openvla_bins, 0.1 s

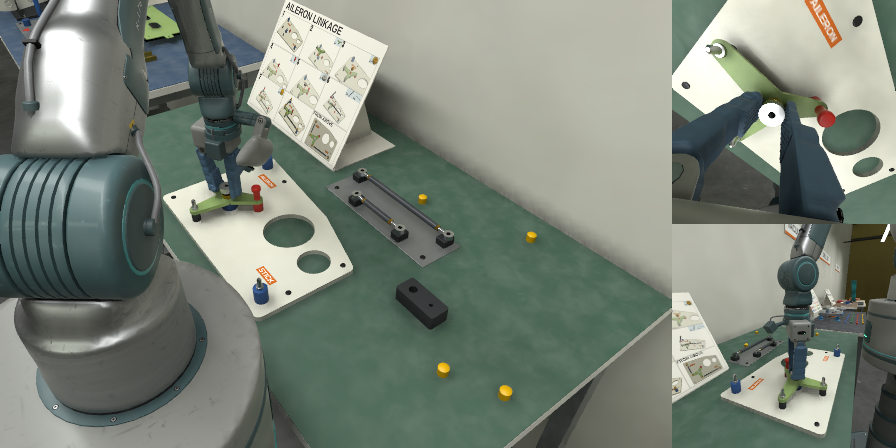R -211 -71 1082, 1 77 64, 93 22 -28, 28. Base. Camera 684, -1 -77 -64

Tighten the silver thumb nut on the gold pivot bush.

127 129 127 128 157 153 1 128 128 128
